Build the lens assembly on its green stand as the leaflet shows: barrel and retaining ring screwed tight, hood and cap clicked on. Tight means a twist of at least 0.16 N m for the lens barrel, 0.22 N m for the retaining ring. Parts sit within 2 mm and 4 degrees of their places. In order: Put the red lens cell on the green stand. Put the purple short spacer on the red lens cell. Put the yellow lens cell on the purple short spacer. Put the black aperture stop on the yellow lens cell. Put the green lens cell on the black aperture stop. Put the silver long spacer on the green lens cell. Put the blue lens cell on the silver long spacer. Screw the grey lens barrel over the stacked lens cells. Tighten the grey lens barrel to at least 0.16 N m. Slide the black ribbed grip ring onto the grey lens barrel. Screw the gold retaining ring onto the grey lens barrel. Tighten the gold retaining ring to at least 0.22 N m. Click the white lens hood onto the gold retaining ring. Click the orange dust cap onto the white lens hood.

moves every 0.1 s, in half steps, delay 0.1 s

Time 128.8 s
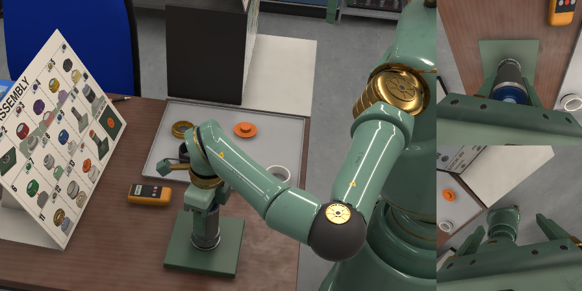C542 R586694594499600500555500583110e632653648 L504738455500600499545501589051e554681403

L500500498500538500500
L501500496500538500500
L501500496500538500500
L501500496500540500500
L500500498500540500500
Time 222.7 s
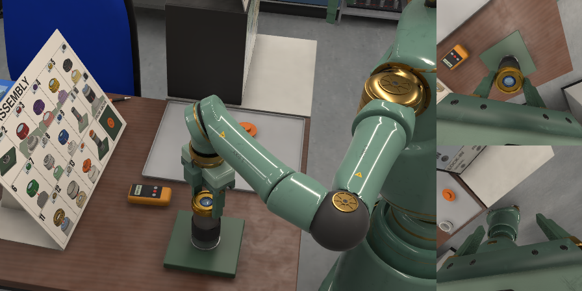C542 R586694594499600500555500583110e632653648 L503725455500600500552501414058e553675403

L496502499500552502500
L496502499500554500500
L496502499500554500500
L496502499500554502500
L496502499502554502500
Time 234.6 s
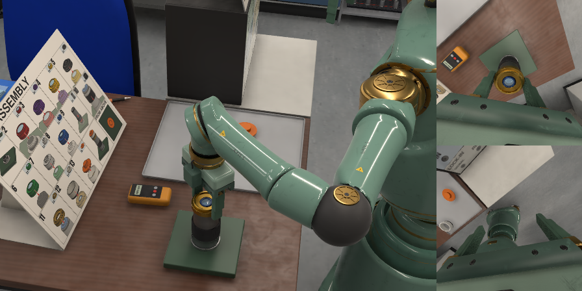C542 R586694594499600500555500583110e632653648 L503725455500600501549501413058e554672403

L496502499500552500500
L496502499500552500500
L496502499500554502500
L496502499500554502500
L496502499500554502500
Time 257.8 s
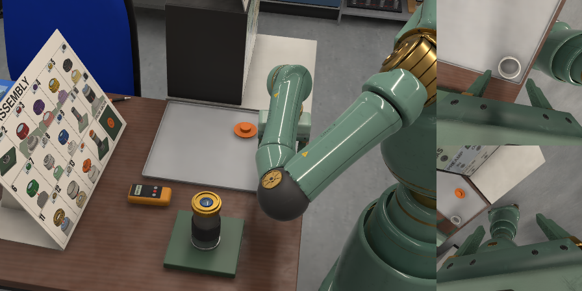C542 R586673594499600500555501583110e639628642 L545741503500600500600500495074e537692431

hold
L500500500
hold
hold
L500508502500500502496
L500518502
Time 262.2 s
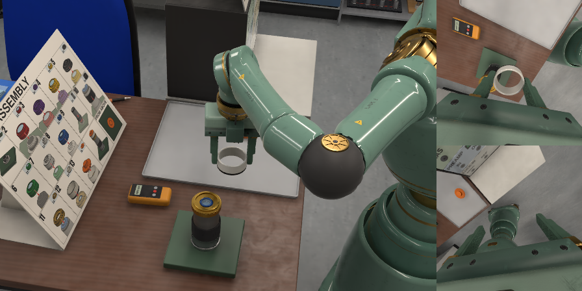C542 R586673594499600500555501583110e639628642 L513709467500600500600500502059e549647405

L449502435500496502500
L461516446
L474528461
L486528481
L497520493500498500500
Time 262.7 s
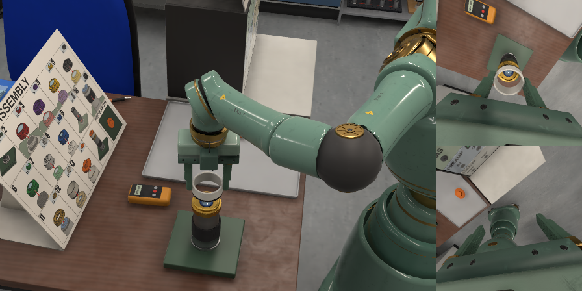C542 R586673594499600500555501583110e639628642 L503715455499600500600501504059e552643404

L500510498
hold
hold
L502502502
L503506503
L503510503
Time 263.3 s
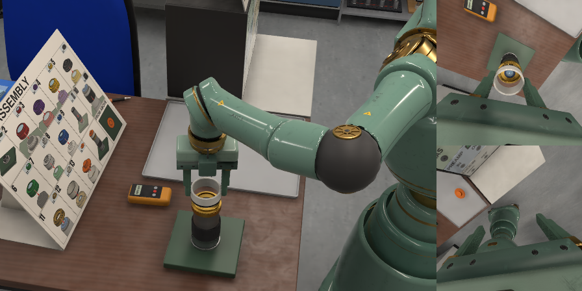C542 R586673594499600500555501583110e639628642 L504716455499600500600501504059e551644404

L502510502
L502506500
L502504500
hold
L502500500498500500500
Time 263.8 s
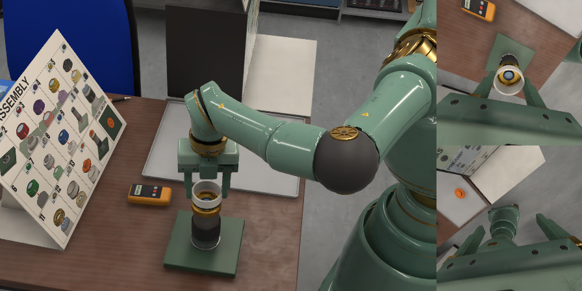C542 R586673594499600500555501583110e639628642 L504718455499600500600501504059e551644404

hold
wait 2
L500500498
hold
L500502498
hold
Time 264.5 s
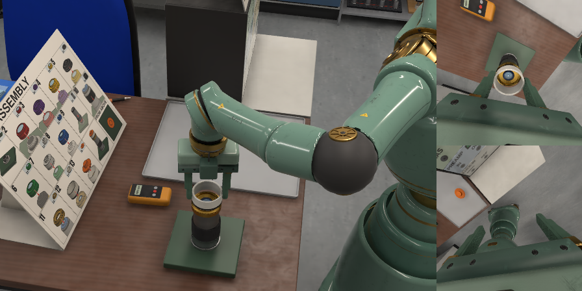C542 R586673594499600500555501583110e639628642 L504718455499600499600501504059e551645404

L500504500
L500504500
L500504498
hold
L502502498
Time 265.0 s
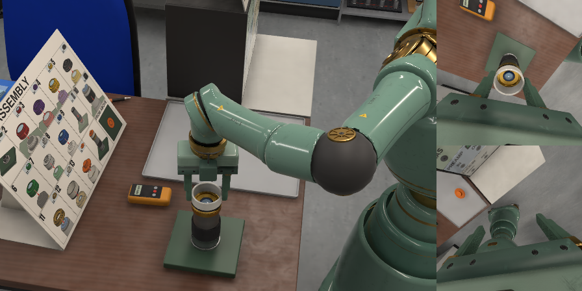C542 R586673594499600500555501583110e639628642 L504719455499600499600501504059e551645405

hold
L502504498
hold
L502504500
hold
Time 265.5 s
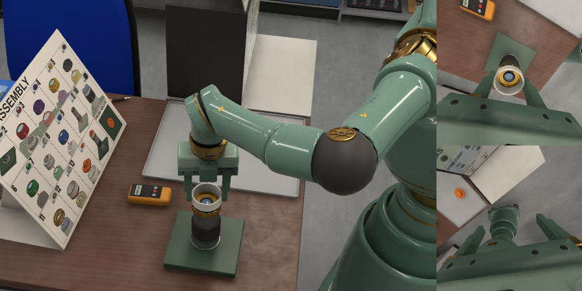C542 R586673594499600500555501583110e639628642 L504720455499600499600501504059e551645405

L502506498
hold
L500500498500500500500
hold
hold
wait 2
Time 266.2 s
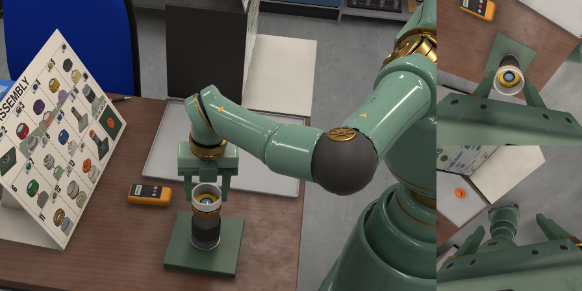C542 R586673594499600500555501583110e639628642 L504720455499600499600501504059e551645405

hold
hold
L502500498
hold
hold
L502502498
hold
L502504498
hold
L502506498
hold
hold
hold
L502504498
L502502498
hold
L502500498
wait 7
L502500500
L500498500
hold
L502496500
hold
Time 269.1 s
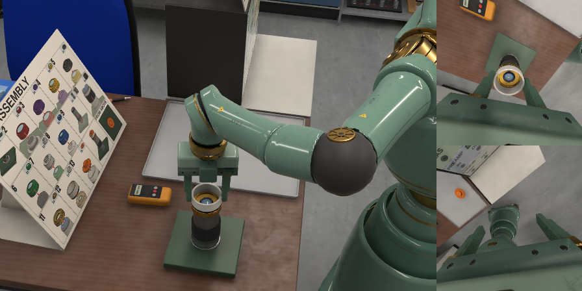C542 R586673594499600500555500583110e639628642 L504720455499600499600501504059e551645405

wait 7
L502498500500500500514
hold
hold
hold
hold
hold
L500488498
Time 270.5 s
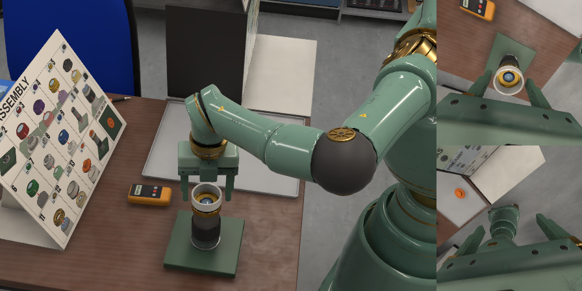C542 R586673594499600500555501583110e639628642 L504720455499600499600501504073e551645405

L500476498
L500456502
L502440511
L512452539
L521474570
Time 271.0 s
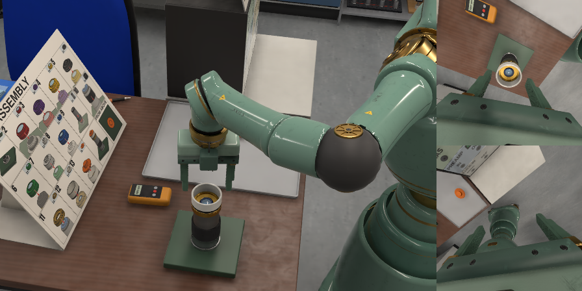C542 R586673594499600500555501583110e639628642 L504709457499600499600501504073e551644405

L522492585
L521500589500500498492
L523502593
L523502593500500500492
L523504593
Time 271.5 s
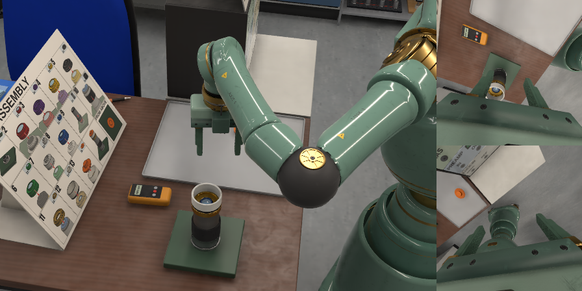C542 R586673594499600500555500583110e639628642 L510708481500600500600500504057e537667417

L523506593500500500492
L525510593
L525514591500500500494
L525516590
L524518587
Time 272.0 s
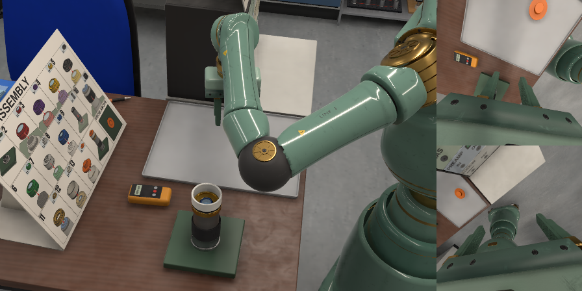C542 R586673594499600500555500583110e639628642 L518711508500600498600501504043e525676440

L526520586
L526522586
L524522585e494530583
L524524585e500532582
L522532585e507534581
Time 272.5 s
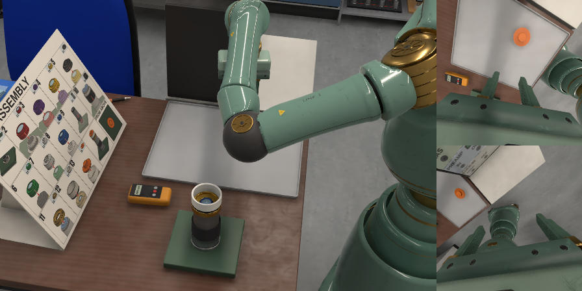C542 R586673594499600500555500583110e639628642 L524717530499600498600501504043e522682463

L519544580e516540577
L515562563e527554555
L511576541e538564533
L504578517e539564511
L500570502e536554496
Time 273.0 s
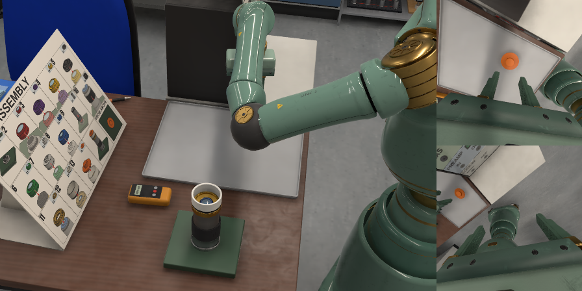C542 R586673594499600500555500583110e639628642 L528732547500600498600500504043e529696477

L499550496
L501530496
L500514498
hold
hold
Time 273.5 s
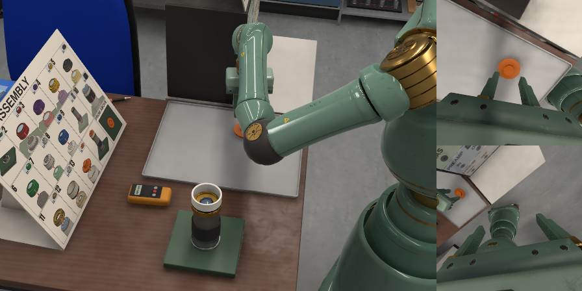C542 R586673594499600500555501583110e639628642 L528742547500600499600500504043e533701477

L500500498
L500502498
L500508498
L500516500
L500530500
L500540500
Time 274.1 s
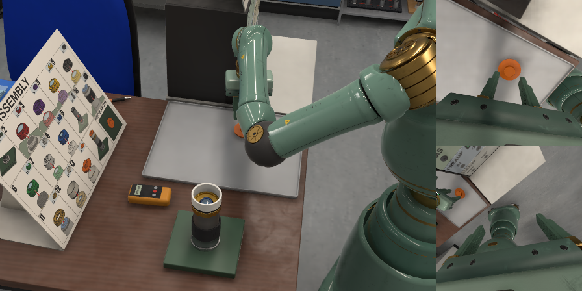C542 R586673594499600500555501583110e639628642 L528745547500600499600501504043e535703476

L500538498502500500500
L502530498
L502520500
L500510500
L500504500
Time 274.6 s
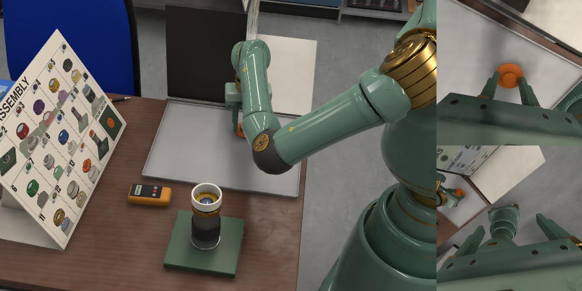C542 R586673594499600500555501583110e639628642 L528753547500600500600500504043e538707476

hold
hold
L500500498500500500492
hold
L500502498500500500492
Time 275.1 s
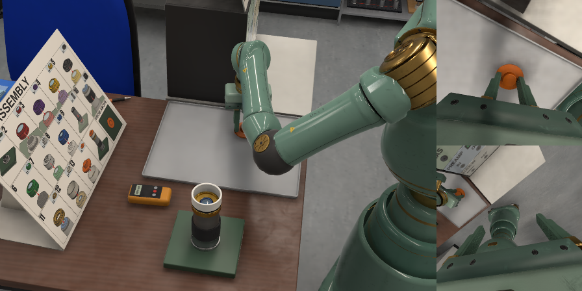C542 R586673594499600500555501583110e639628642 L528753546499600500600501504035e538707476

hold
L500500500500500500492
hold
L500500500500500500492
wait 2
L500492500e502502502
L500478500e498496502
